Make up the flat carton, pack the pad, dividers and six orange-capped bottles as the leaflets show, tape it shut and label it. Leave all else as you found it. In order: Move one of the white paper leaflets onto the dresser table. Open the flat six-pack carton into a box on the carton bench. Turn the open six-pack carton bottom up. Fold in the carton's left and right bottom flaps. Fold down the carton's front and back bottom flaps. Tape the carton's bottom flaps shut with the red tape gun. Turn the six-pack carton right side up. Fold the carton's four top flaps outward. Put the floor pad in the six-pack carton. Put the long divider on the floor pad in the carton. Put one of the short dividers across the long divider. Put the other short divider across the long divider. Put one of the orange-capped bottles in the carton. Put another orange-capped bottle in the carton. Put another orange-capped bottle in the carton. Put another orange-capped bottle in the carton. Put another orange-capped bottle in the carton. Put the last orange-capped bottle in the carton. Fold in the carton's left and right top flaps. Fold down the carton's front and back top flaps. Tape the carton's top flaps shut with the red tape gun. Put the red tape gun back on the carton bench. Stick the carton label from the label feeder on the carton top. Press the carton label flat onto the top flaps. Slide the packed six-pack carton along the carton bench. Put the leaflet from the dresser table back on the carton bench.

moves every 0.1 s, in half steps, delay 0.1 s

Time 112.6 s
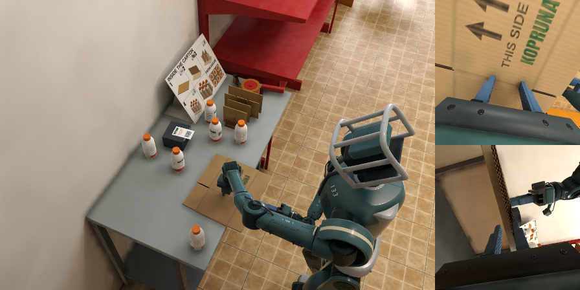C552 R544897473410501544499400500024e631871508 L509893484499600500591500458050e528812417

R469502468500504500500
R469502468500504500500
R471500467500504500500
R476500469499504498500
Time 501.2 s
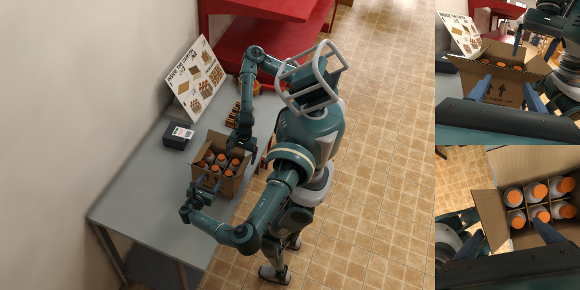C552 R519844504494599488409500541104e534771582 L490848480540522589591501459067e520802389

R474488511502500504500
R472488512502500504500
R472490512502500506500
R475490513
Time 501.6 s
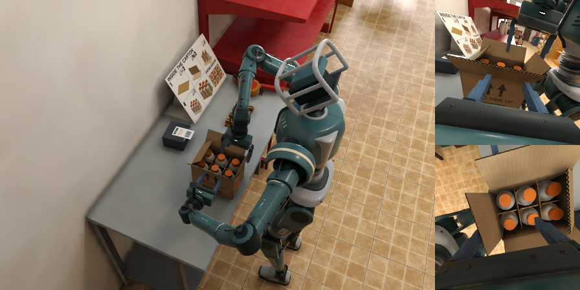C552 R514841506491599489409497541110e534770583 L490848480540522589591501459067e520802389

R475492513502500504500
R477496512502500504500
R476498510502502506500
R477502512
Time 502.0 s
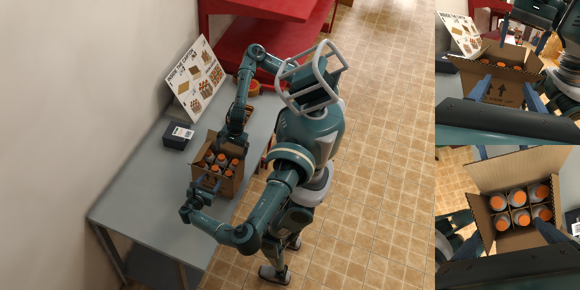C552 R509840508489599490409494541110e535770584 L490848480540522589591501459067e520802389

R477504512
R475506513501500502500
R474508511
R476508510e501500497
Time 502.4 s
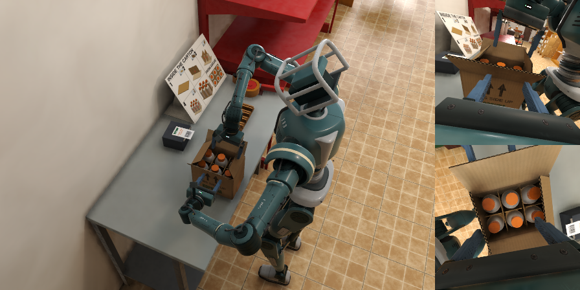C552 R504841511488599491409493541110e534772585 L490848480540522589591501459067e520802389

R478508509
R480508509501500502500
R482506508
R484506509
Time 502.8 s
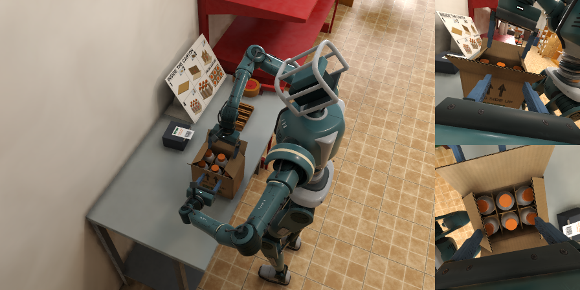C552 R500843512487599491409492541110e534772585 L490848480540522589591501459067e520803389

R490504507
R494504502500500500500
hold
hold
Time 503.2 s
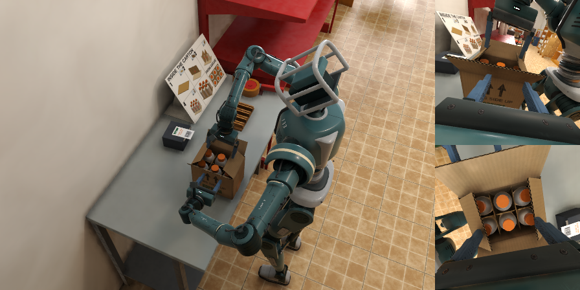C552 R499843513488599490409493541110e534773585 L490848480540522589591501459067e520803389

R496508502498500496500
R496512502497500493500
R498516501496500491500
R499520498497500493493
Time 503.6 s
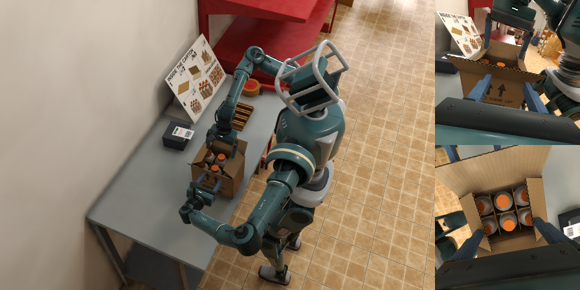C552 R499844513492599489409497541110e534775586 L490848480540522589591501459067e520803389

R503522497498500494500
R503524497498500494492
R502526499
R502526499500500500496
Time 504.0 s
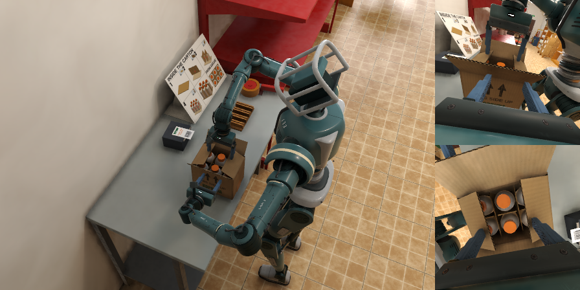C552 R499848513496599487409501541099e533778586 L490848480540522589591501459067e520803389

R504528498
R504526498
R502524499
R502522499
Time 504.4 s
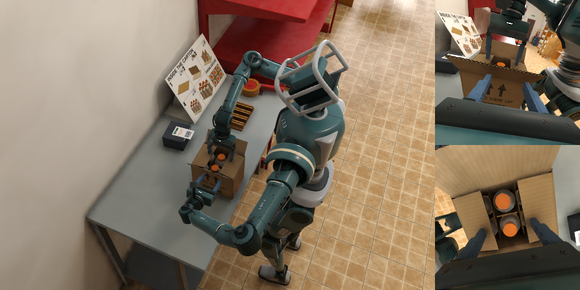C552 R499852513495599487409501541095e532780586 L490848480540522589591501459067e520803389

R502518499
R502514499
R503510501
hold
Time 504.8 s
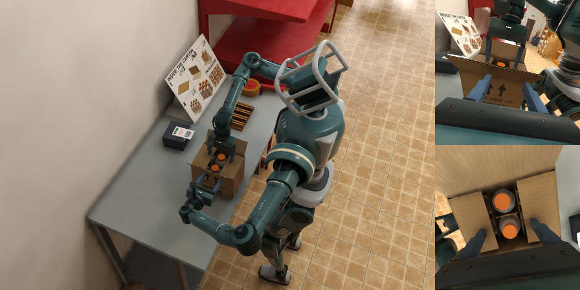C552 R499854513495599487409501541094e532781586 L490848480540522589591501459067e520803389

hold
L501498502
L502496506
L504494509
L504492509
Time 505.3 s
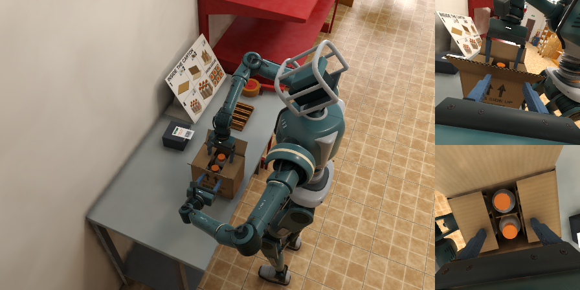C552 R499854513495599487409501541094e532781586 L490848481540522589591501459067e520802389

L504492509
L503492507
L503492507
L504492509
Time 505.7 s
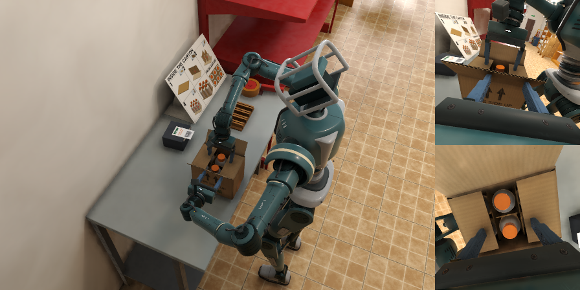C552 R499854513495599487409501541094e532781586 L491846483540522589591501459067e520802389

L504492509
L504492509
L504492509
L504494509
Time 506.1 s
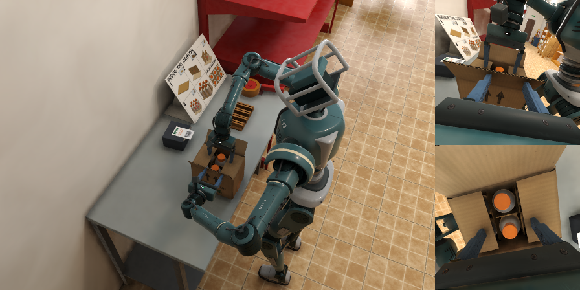C552 R499854513495599487409501541094e532782586 L492844485540522589591501459067e520802389

L504494509
L505494511
L505496513
L505496513
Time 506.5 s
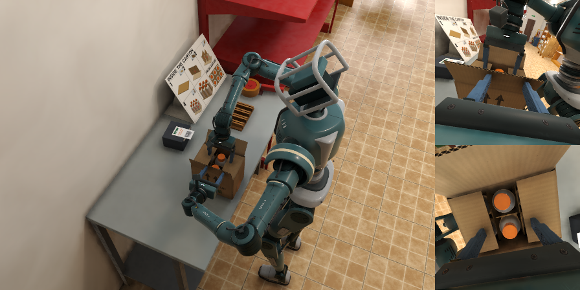C552 R499854513495599487409501541094e532782586 L493843486540522589591501459066e520802389

L505496511
L505496511
R502506499 L505498513e493494503
L505498513
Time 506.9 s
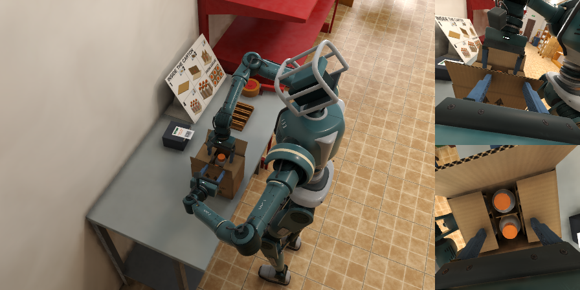C552 R499854513495599487409501541094e532781586 L494843489540522589591501459066e519802389

L505498513
L505500513
L505500513
L505498513
